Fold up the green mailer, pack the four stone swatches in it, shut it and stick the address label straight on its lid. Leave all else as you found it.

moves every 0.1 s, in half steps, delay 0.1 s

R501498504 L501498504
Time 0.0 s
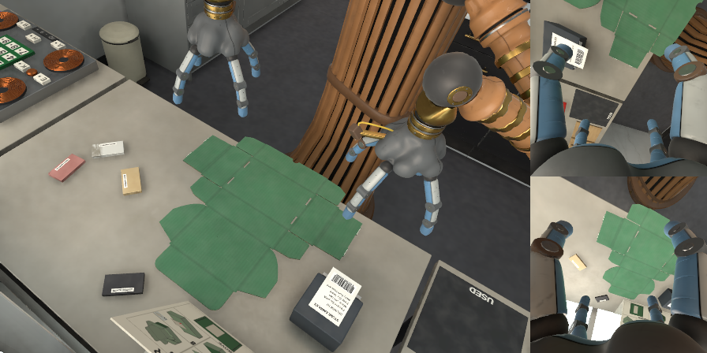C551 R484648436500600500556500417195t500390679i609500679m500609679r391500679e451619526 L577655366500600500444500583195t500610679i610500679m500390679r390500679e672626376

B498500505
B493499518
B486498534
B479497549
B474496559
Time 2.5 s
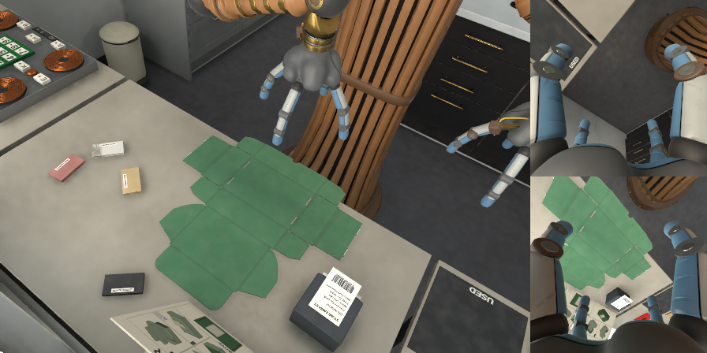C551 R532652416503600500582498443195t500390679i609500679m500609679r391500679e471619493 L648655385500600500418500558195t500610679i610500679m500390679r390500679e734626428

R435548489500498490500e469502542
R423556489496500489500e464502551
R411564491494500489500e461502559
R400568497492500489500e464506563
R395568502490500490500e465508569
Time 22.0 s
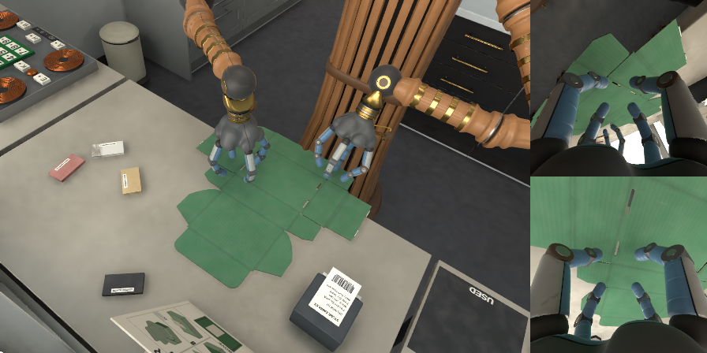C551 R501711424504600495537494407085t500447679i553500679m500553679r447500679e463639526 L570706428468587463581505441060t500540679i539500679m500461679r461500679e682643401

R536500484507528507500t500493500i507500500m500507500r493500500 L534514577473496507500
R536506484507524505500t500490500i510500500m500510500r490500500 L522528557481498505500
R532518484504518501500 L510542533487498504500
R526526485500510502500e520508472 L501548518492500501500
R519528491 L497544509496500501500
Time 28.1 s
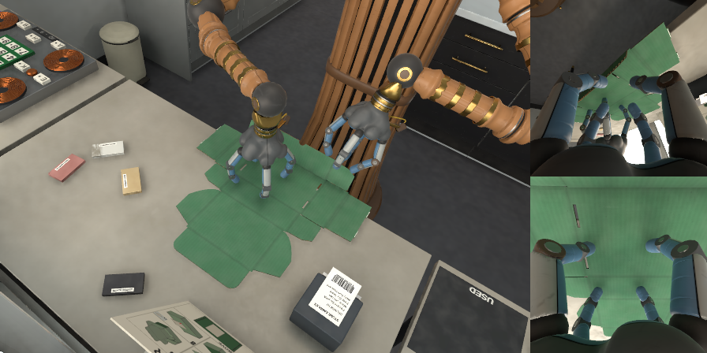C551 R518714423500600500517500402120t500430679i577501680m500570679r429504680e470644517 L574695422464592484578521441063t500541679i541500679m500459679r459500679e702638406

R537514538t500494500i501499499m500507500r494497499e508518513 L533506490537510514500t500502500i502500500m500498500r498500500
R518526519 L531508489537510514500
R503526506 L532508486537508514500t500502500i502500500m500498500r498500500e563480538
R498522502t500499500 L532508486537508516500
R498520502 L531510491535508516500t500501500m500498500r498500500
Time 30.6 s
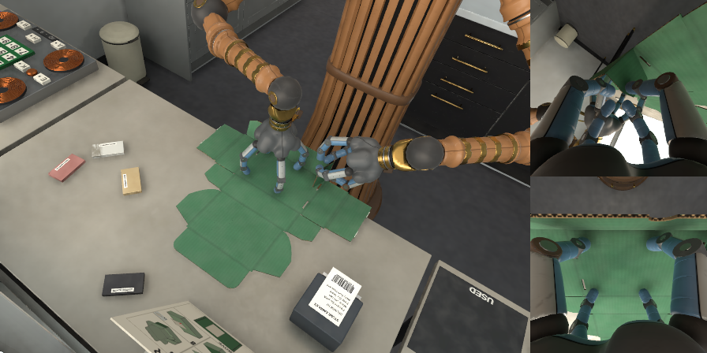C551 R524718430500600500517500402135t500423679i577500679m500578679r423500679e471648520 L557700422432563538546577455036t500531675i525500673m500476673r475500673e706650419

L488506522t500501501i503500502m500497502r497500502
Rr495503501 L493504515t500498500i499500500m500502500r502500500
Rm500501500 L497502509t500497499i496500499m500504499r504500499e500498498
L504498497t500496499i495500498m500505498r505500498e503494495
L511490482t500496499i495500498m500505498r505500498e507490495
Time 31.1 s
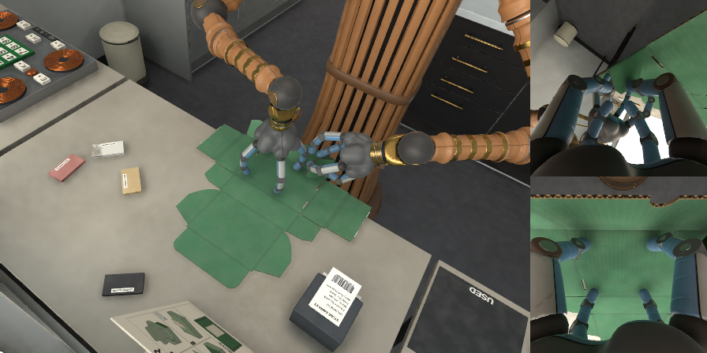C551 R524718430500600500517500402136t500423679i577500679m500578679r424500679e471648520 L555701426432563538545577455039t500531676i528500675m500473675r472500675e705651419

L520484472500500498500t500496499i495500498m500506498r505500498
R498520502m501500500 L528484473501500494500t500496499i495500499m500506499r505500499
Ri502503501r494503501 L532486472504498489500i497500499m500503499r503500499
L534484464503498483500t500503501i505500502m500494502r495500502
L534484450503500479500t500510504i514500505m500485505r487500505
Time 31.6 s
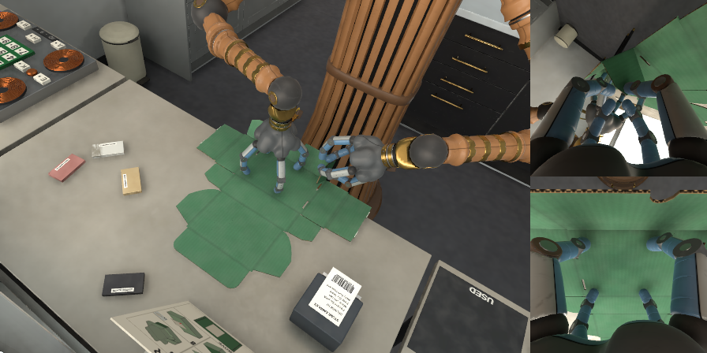C551 R524718430500600500517500402136t500423679i577500679m500578679r423500679e471648520 L562698418435566538550575457027t500526675i522500673m500480673r478500673e709644415

L531486430502500477500t500518503i522500505m500477505r478500505e487444449
L523490433501500482500e484450456
Rm501499500 L510494464t500509501
Rr493503501
L499500504
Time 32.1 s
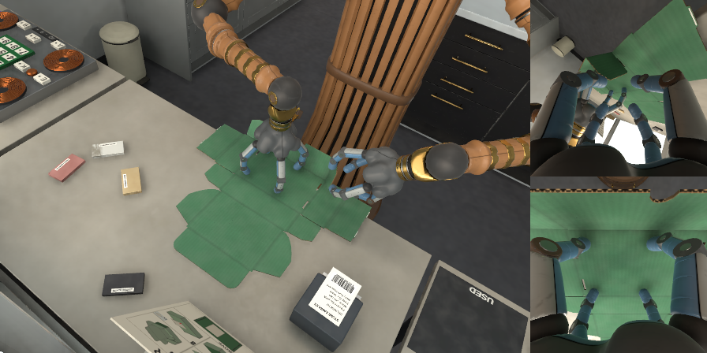C551 R524718430500600500517500402136t500423679i577500679m500578679r424500679e471647520 L569695404445574539561567458068t500545679i543500678m500456679r456500679e707634408

hold
hold
L498500502
Rm500499500r492502501 L499502504
hold
hold
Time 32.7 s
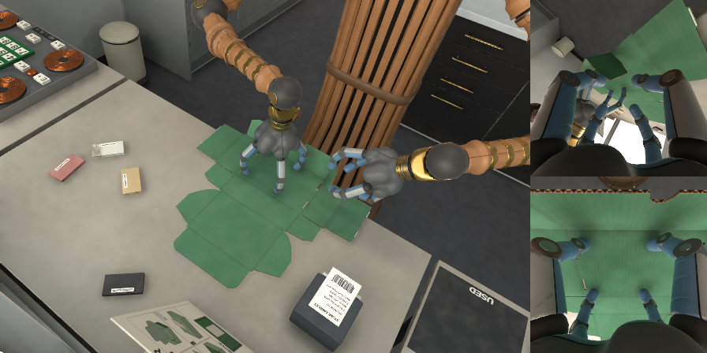C551 R524718430500600500517500402135t500423679i577500679m500578679r423500679e471647520 L569696405445574539560567457070t500545679i544500679m500456679r456500679e707635408

hold
Rm500498500 L476506468497500496500
R498520502498500500500 L452514433497500494500
R499518504493500505500i503502501m500499500 L444522422497500494500e425492454
R499516506486500511500 L447528428495500495500e428492460
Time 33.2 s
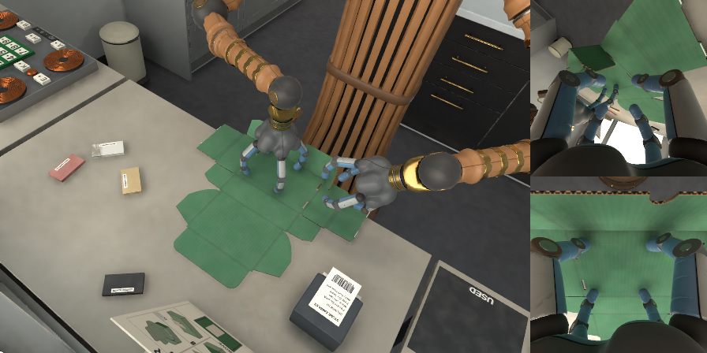C551 R525718430499600498518498402134t500423679i576500678m500576679r421500679e471648521 L561699393447576538562565456070t500545679i544500679m500456679r456500679e696634401

R501514506482500515500m500501500r494502500 L454526435e434496469
R501512506480500516500i503503502r495501500 L462528442495498497500
R501514504482502513500i504503502r497501500 L472532456495498497500
R500514502486502513500 L481534475
Rr499500499 L489532486
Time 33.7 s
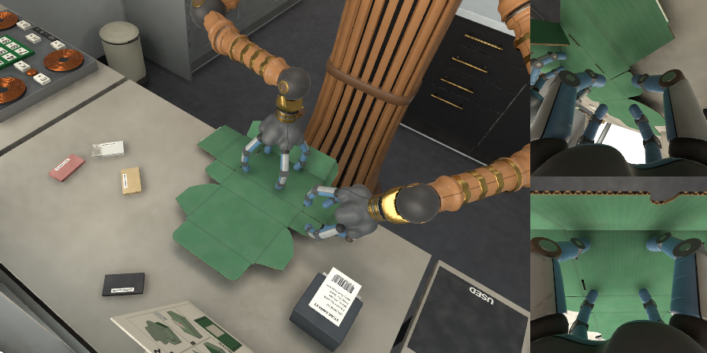C551 R525716430491599485518487402135t500422679i577500679m500577679r419501680e470649525 L552707379450578537564562455070t500545679i544500679m500456679r456500679e681635396

Rt500501500 L493528495
Rt500503500i498501501m500496500r501499500 L483516509
Rt500507500i492501500m500491500r508499501 L473504519e479498494
Rt500506500m500492500 L471498519
Rt500505500i494501500m500497500r507499500 L478496514
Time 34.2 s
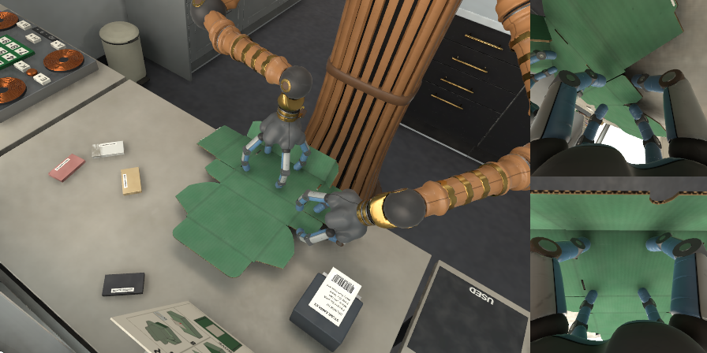C551 R525716431491598485518487403127t500423679i576500678m500570679r420501679e470649525 L547711381449578536564562455070t500545679i544500679m500456679r456500679e677636395

R494520499502500500500t500503500i496500501m500502500r505499500 L482492511
R493522495511500494500t500502500i497500501m500504500r504499500 L484488511
R493524493513502492500t500501500i498500501m500504500r503499500 L482478513t500499499
R495524495513502492500i499500501m500503500r502500500 L475468519502500498500i498500500m500502500r502500500
R495524497509500494500t500500501i499501501m500502500 L469466522507500493500t500496499i497500499m500503499r503500499
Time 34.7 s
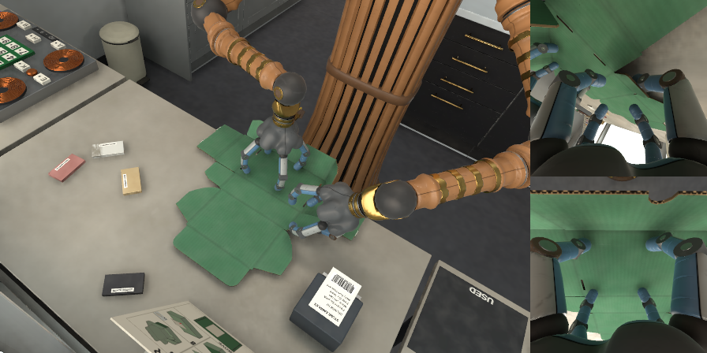C551 R525718430499600497517497402130t500424678i576499678m500574679r421500678e471648521 L542707384450579536565562455071t500546679i544500678m500456679r456500679e674635394

R498522500506500497500m500502500 L465472520512500490500t500490497i489500496m500511496r511500496e450478478
R498520502i500502501r501501501 L465484518518500487500t500483494i481500492m500520492r520500492e434484481
L462496517524500484500t500484494i480500492m500520492r520500492e423492487
L462508517524500484500t500490496i488500495m500512495r512500495e419498492
Rm499502501r500501501e501500496 L466516516520500486500t500498500i498500501m500502501r502500501e425504499
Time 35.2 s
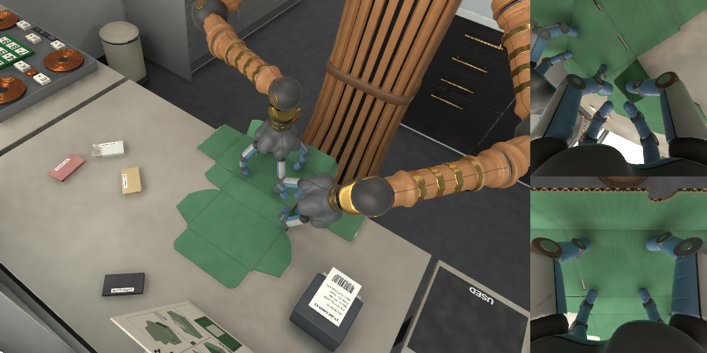C551 R525718429500600500517500402130t500424679i577498678m501574678r422499678e472648520 L533704389460577550573560466033t500530673i523500670m500477671r476499671e657631389

L470522515516500489500t500503503i507500505m500493505r494501504e434508503
L474528517511500492500t500504504i509500506m500491506r493503505
Rt500499500 L480528514506500497500t500502502i505500503m500495503r496503502
L484522511502500500500t500501501r499501501
L488516510t500498500i498500500m500502500r502500500
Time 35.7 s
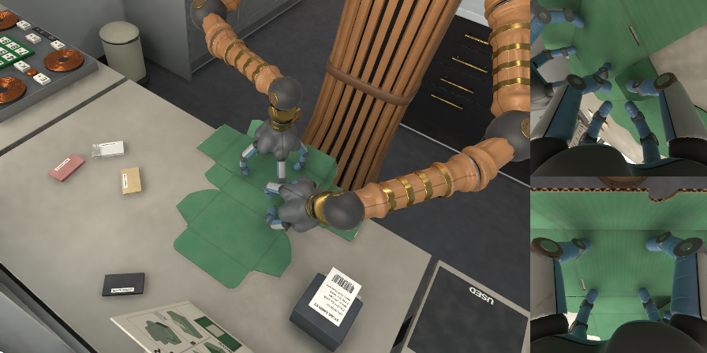C551 R525718429500600499517499402130t500424679i577499678m501574678r422499678e471647519 L526710393465574558576558472043t500532676i530500676m500470676r469500676e645634391

L491512508t500498500i497500499m500503499r503500499
Rm499503500 Lt500497500i496500499m500504499r505500499
L500498500t500496499i495500498m500505498r506500498
L510484496t500496499i494500498m500506498r506500498
L519472491498500500500t500495499i494500498m500506498r506500498
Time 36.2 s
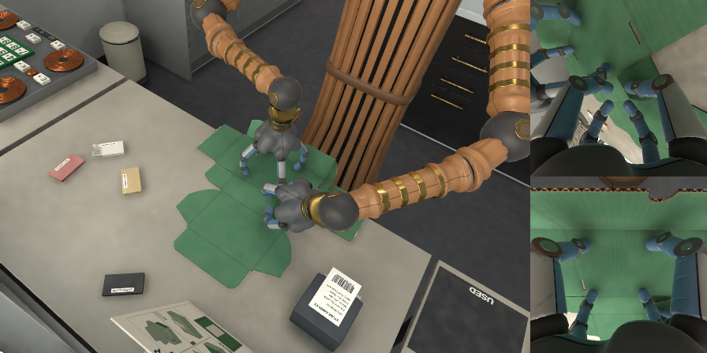C551 R525718429500600499517499402130t500424679i577499678m501574678r422499678e471647519 L526710393465574557576558472032t500527675i525500674m500475674r476500674e645634391

L524466486493500505500t500496499i494500498m500506498r506500498e532482488
L526466483488500510500t500497499i495500499m500505499
L530470483484500513500t500501500i501500501m500499501r498500501
L532472488480500514500t500507502i509500504m500491504r490500504
L533472492476500512500t500516504i520500506m500480506r480500506
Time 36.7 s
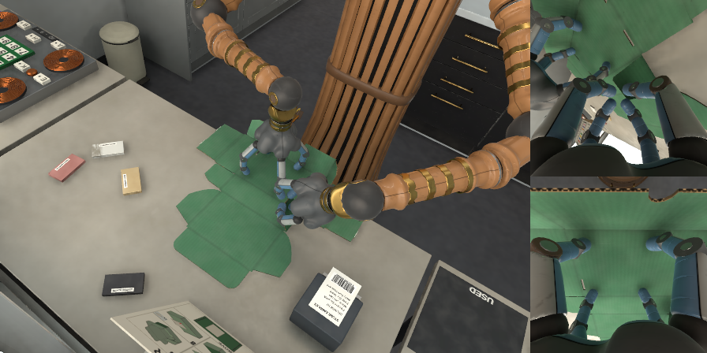C551 R525718429500600500517499402131t500424679i577499678m500574678r422499678e471647519 L533702389458578547571560464028t500526675i522500674m500478674r478500674e660631389

L528468497473500509500t500509504i513500505m500487505r487500505e556474494
L514456510473502498500t500510502i512500503m500487503r488500503e530450483
L502448522474502492500t500509501i511500501m500489501r489500501e502436475
L497464517483502493500e493456483
hold
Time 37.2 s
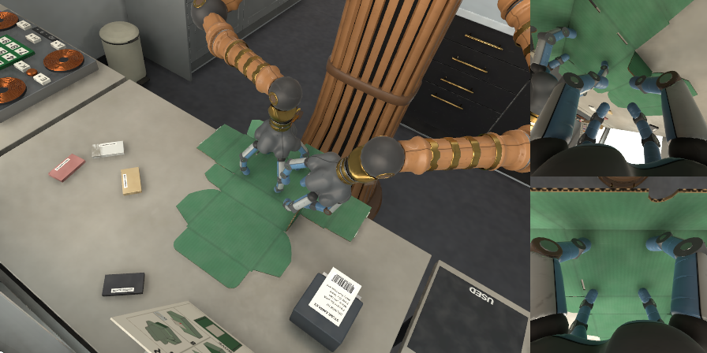C551 R525718429500600499517499402131t500424679i577499678m500575678r422500678e471647519 L537691390459586528570550450066t500543679i543500679m500457679r457500679e668619386

L500500502
L500500502502500500500
R500514502 L505496507500500498500
R498488502 L533486529495500493500
R496452503 L566474554492500487500e542462495
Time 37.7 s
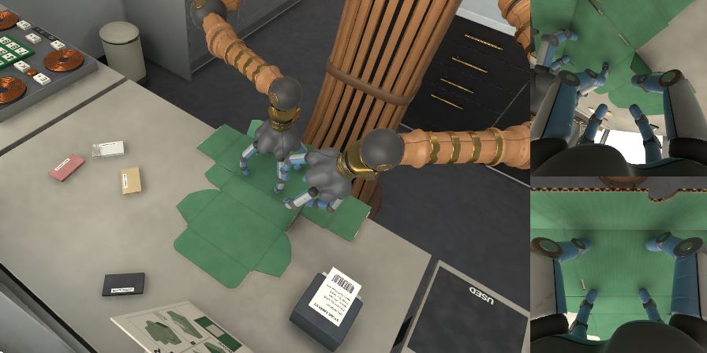C551 R524717429500600500517500402133t500423679i577500679m500576678r421500679e471647519 L540690392461588527572547449070t500545679i545500679m500455679r455500679e671617386

R498416502500500500500i501500500m500502500r501500500 L578468566489500484500e546452494
R499402506500498500500t500503500i498500500m500498500r503500500 L574472564487504484500t500502500i502500500m500498500r498500500e529450493
R490414514495492497500t500502500i497500500m500496500 L546480553487512486500t500504500i504500500m500496500r496500500
R481434521493484493500t500507500i489500500m500489500r510500500 L515490542489520486500t500502500i502500500m500498500r498500500
R471460531488478492500t500504500i496500500m500496500r504500500 L488498535490528488500t500506500i506500500m500494500r494500500
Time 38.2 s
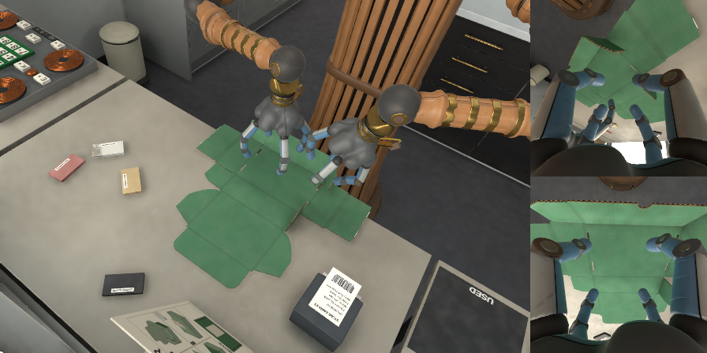C551 R523695431502600496523496403127t500426679i573500679m500572678r425500679e465640521 L556684407474595519573532439076t500548679i548500679m500452679r452500679e676605383

R469480542484472489500t500506500i495500500m500495500r506500500 L473506529488532490500t500502500i502500500m500498500r498500500
R472486547484470489500t500505500i495500500m500495500r505500500e472502594 L466508526486534490500t500507500i507500500m500493500r493500500
R476484549484470489500t500507500i492500500r508500500e477500593 L466506526486534490500t500502500i502500500m500498500r498500500
R476482547482470489500i495500500m500495500r510500500e484502594 L470508525486534490500t500506500i507500500m500493500r493500500
R473482545482470487500t500507500i494500500m500493500r507500500 L472508525486534492500t500501500i502500500m500498500r498500500
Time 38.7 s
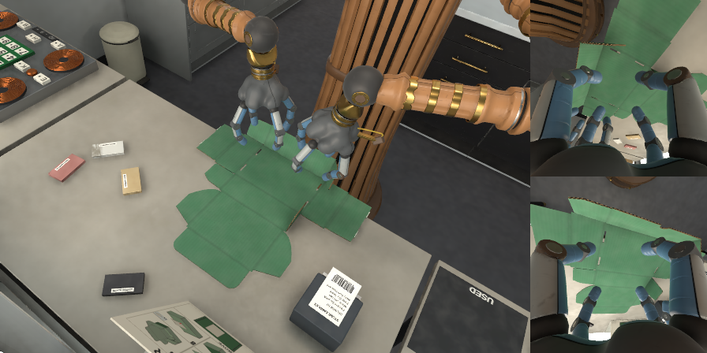C551 R515690443515597482548477415110t500435679i564500679m500565679r436500679e458640547 L547687413489599513552517416088t500554679i554500679m500447679r446500679e655599380

R473486543483470487500i495500500m500490500r505500500 L470508525486534492500t500506500i507500500m500493500r493500500
R475490541484472489500t500507500i493500500m500493500r507500500 L470508523486534492500t500502500i502500500m500498500r498500500e419480502
R475488541484472489500t500510500i489500500m500491500r511500500 L470510523486532492500t500507500i506500500m500493500r493500500
R473488541484470489500t500507500i488500500r512500500 L473516523488528492500t500502500i501500500m500498500r499500500
R475492543483472487500t500510500i488500500m500490500r511500500 L483538517491522495500t500506500i507500500m500493500r494500500
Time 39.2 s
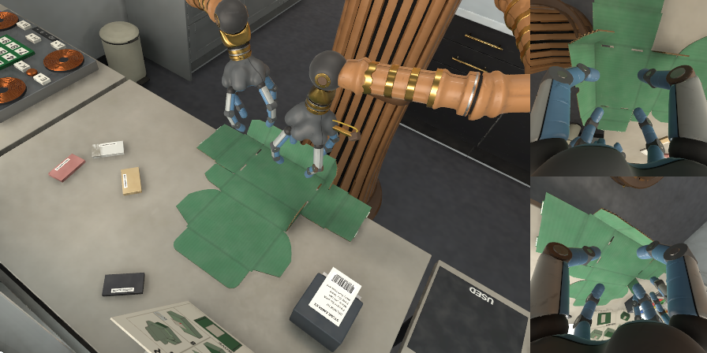C551 R508686454532591474566458437086t500447679i552500679m500553679r448500679e458641571 L539690419499600503524503403102t500561679i560500679m500440679r440500679e635595380

R478500548483476487500t500505500i495500500m500496500r505500500 L491558510493514497500t500510500i511500500m500490500r490500500
R488520559483484485500t500506500i496500500m500496500r504500500 L501572504t500515500i516500500m500485500r484500500e477538510
R497540567482490481500t500502499i497500499m500497499r503500499 L504578499t500513500i513500500m500487500e491538508
R508554570484496478500t500506498i491500497m500491498r509500497 L503578495r492500500
R517564562486498480500t500501500i499500500m500501500r501500500e575542582 L501570494
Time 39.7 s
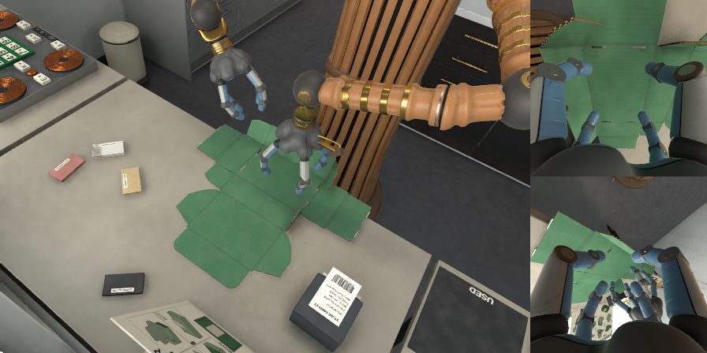C551 R505694470550579464565438455070t500455678i543500678m500545678r457500678e473651599 L538710420501600500518500402133t500577679i576500679m500424679r424500679e629605383

R535568541489500484500t500503499i496500499m500497499r504500499e566538552 L502556498
R549564516494500489500t500498501i504500501m500502501r496500501 L502540500r499500500
R551544491497500494500i503500501r497500501 L504526501
R545520476500500498500 L506522499
R534508474 L506522499i501500500
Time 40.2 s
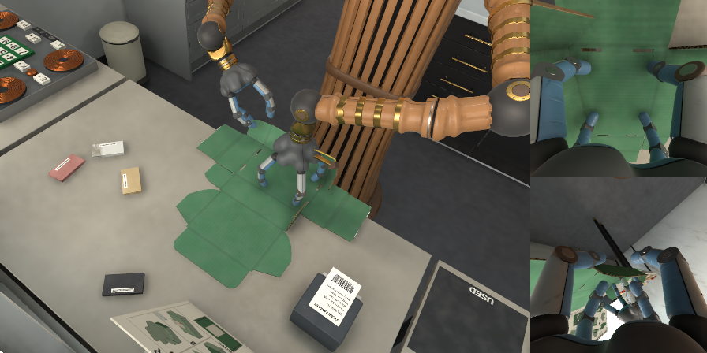C551 R517707472558571459558429460070t500455679i544500678m500545678r456500679e485659605 L537718419500600501518501402135t500577679i577500679m501423679r424500678e628610384

R522500476 Lm499500500
R502488475 Lr498500501
R483478474500500500500
R479472471 Lt500500499i501500501
R482470467498500500500t500502500i498500500m500498500r502500500
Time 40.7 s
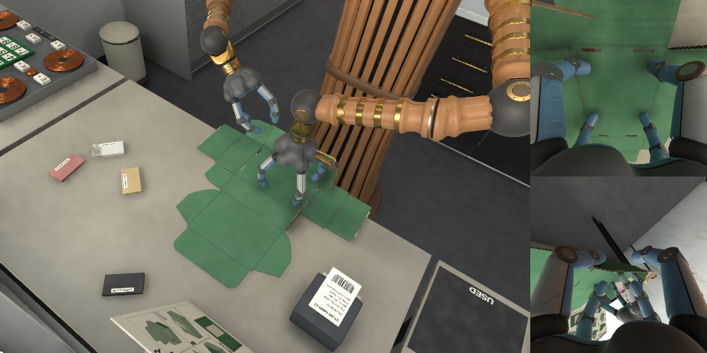C551 R516704466558571460558429459071t500455679i545500679m500545678r455500679e481660597 L537718419500600500518500402135t500577679i577500678m501423679r424500678e629610384

R489472461494500501500t500504500i496500500m500496500r504500500 Lm498500500
R497478458490500500500t500507500i494500500m500494500r506500500
R507484458487500498500t500504499m500490500 Lr497501501
R517490458484500499500t500499499i493500500m500494500r507500500 Lt500500501i501500502
R528498463484500501500i490500500m500491500r510500500 Lr497501502
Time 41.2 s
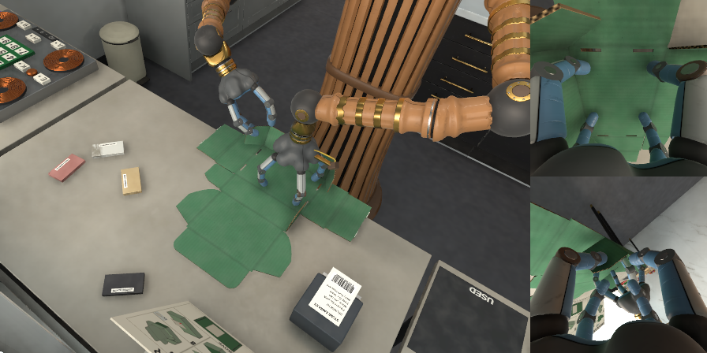C551 R516699454559566454558425467059t500458679i538500679m500537679r462500679e481663590 L537718419500600500518500402135t500577678i577500678m500423678r424500678e628610384

R533502470486500500500t500503499i498500499m500498499r502500499
R535506480490500500500t500508498i496500497m500495497r504500497 Lr496501502
R532506486494502499500t500507499m500497498 L506522501500500500500
R527506493t500506499i497500498m500497498r503500498 Li502500502m501500501
R520506497498500500500m500498500 Lm501500500
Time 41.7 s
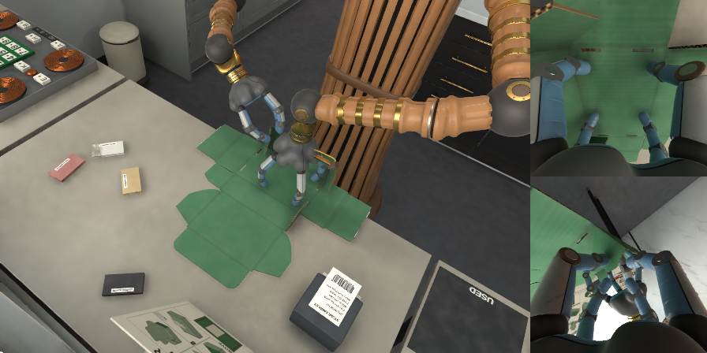C551 R524700449559562449557423472047t500464677i532500676m500531676r468500676e486668589 L537718419500600500517500402135t500577679i577500679m499422679r424500679e628610384

Rt500503499i497500499m500497499r503500499 Lr495500501
R502500502t500503499i496500499m500496499r504500499
R485492507t500504499i495500499m500495498r505500499
R469486511502500500500t500504499i495500498m500494498r506500498
R464482516506500501500t500505499i494500498m500494498r506500498 Lr494500501
